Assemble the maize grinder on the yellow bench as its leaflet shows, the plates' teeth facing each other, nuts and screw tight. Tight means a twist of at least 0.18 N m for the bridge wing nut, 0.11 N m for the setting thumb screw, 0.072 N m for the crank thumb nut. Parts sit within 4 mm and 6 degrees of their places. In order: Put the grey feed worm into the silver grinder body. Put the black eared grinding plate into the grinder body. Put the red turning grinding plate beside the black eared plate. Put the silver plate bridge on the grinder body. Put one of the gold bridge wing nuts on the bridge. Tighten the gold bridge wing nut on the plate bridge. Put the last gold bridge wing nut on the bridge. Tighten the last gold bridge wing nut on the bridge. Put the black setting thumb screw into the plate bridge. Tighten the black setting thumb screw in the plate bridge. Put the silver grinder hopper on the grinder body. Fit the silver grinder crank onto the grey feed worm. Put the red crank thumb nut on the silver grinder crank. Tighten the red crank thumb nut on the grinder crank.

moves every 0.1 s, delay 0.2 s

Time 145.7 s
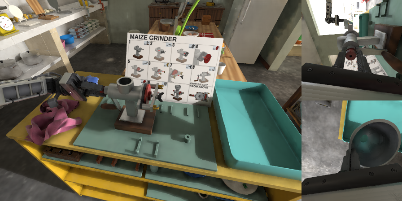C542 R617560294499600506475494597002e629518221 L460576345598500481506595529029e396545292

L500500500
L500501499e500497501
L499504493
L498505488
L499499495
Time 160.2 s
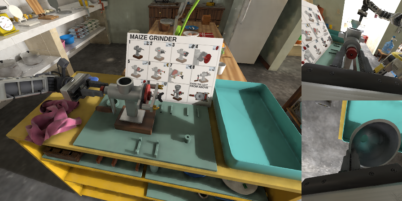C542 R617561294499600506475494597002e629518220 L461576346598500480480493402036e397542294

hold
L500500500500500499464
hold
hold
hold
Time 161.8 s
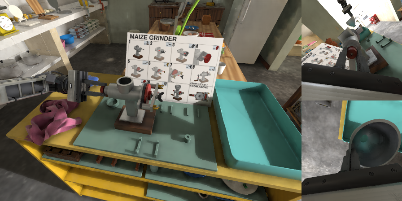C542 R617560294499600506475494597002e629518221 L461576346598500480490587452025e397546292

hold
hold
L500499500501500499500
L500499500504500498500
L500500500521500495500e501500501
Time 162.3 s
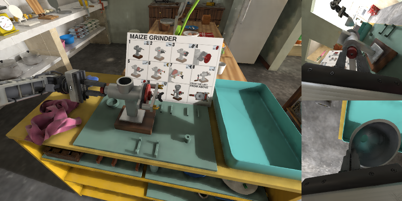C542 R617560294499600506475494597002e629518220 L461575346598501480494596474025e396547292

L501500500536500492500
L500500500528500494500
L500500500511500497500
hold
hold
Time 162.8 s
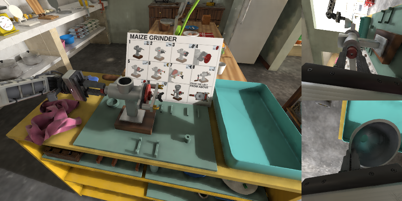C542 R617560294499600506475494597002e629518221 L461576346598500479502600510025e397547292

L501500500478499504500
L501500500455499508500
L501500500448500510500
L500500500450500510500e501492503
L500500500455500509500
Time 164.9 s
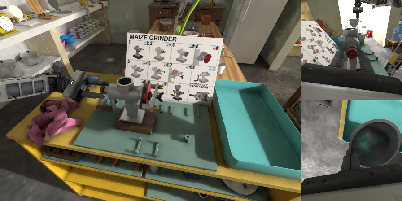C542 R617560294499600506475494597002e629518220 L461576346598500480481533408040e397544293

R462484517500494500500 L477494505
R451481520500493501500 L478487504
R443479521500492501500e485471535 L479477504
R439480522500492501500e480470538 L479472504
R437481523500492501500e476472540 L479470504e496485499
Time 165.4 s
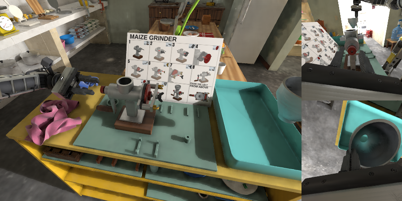C542 R599554302498600505466495594002e626511230 L451572348598500480481533407040e397543293

R437482523500492502500e471475542 L481472504
R436483522500492502500e467477541 L489481502
R435485520501492501500e464480539 L496494500
R434487520501492501500e460483538
R434487520501492501500e456486536
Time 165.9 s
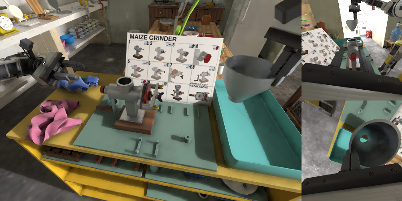C542 R565544314496600503452496588002e612496252 L443559350598500480481533408040e395537292

R435488519500492502500e452489534
R435488518500492502500e449492531
R433489519501492501500e444496529
R432490520501492501500e439499526
R434491519501492501500e437503521
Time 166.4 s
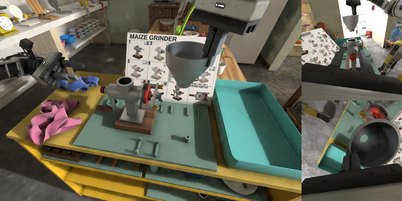C542 R530538324494600501439496579002e588489271 L443559350598500480481533408040e395537292

R438493517501493502500e438507516
R449496513501493502500e446508511
R461498511501494501500
R476500508501496501500
R485502505501497501500
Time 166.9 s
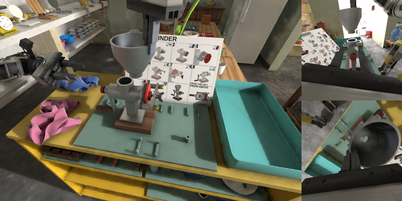C542 R498535332493600500429495570002e555492282 L443559350598500480481533408040e395537292

R493506503501498501500
R498511501
R500508501
hold
R500499500500499501500
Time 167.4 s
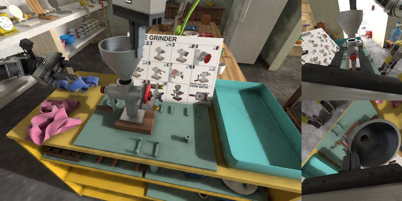C542 R492539334492600500426494567002e547495283 L443559350598500480481533408040e395537292

hold
hold
R500500501
R499502501
R498504501
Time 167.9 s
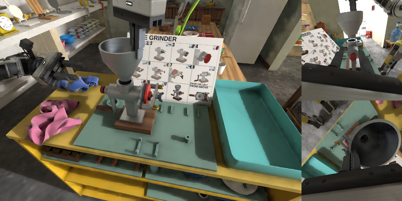C542 R492540334492600500426494566002e547496284 L443559350598500480481533408040e395537292

R498504501500500500500
R499504500
R500504500
R500504500
R500504501
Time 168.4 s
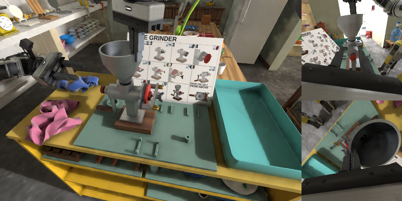C542 R491542334492600500426495567002e546497284 L443559350598500480481533408040e395537292

hold
hold
hold
R499501501
R499498501
R499495501
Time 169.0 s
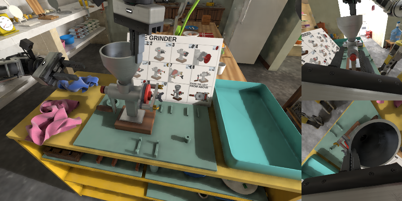C542 R492543335492600500426494567002e547497285 L443559350598500480481533408040e395537293

R500492500501500500500
hold
R500497500
hold
hold
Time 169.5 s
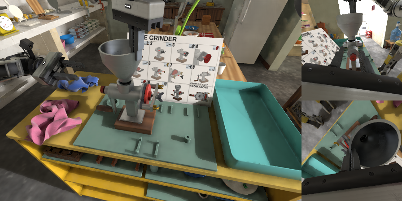C542 R491541335493600500426494566002e546497284 L443559350598500480481533408040e395537293

R500501499
R500502499
R500504500
R499504500
R499504500
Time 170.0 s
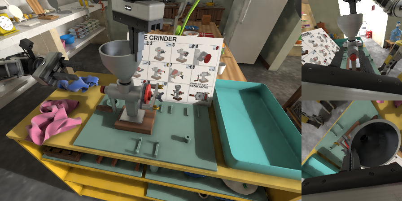C542 R491542334493600500425494566002e546497284 L443559350598500480481533408040e395537292

R499504500
R500503500
hold
hold
hold
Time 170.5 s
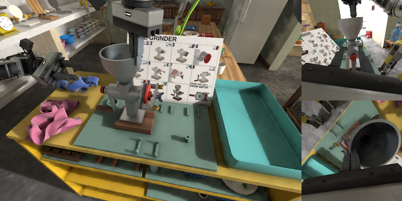C542 R491544334493600500425494566002e547498285 L443559350598500480481533408040e395537292

R500502500
R500505500
R500507500
R500506500
R500503500
hold
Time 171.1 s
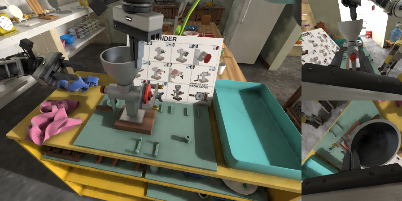C542 R491547334493600500426494567002e547498285 L443559350598500480481533408040e395537292

hold
R500501500499500500518
hold
hold
hold
hold
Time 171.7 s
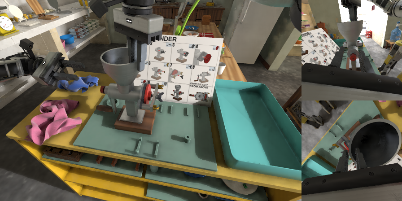C542 R491547335493600499426495567020e547499286 L443559350598500480481533408040e395537292

hold
R500488500
R501476499
R503470498
R505470497
R507468494
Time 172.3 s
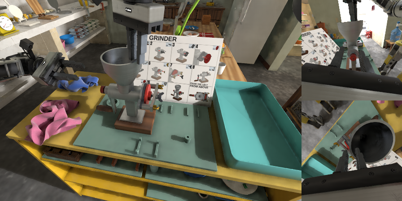C542 R492541334492600499426495567020e546497285 L443559350598500480481533408040e395537292

R508465490
R510463487
R511465487
R508478492
R502492497
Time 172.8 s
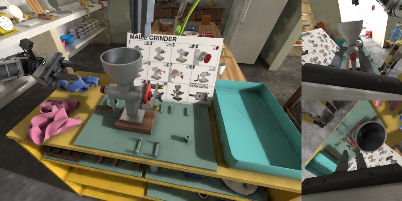C542 R495525330492600499425495566020e547490281 L443559350598500480481533408040e395537292

hold
hold
hold
hold
hold
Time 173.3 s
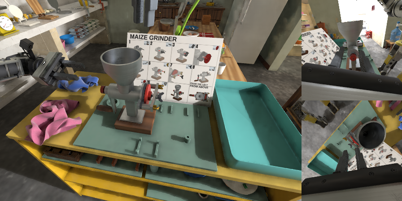C542 R497519328492600499426495567020e548487279 L443559350598500480481533408040e395537292

hold
hold
hold
hold
hold
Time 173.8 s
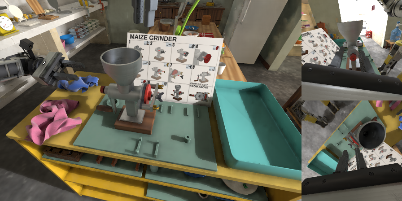C542 R497519328493600499426495567020e548488279 L443559350598500480481533408040e395537292

done
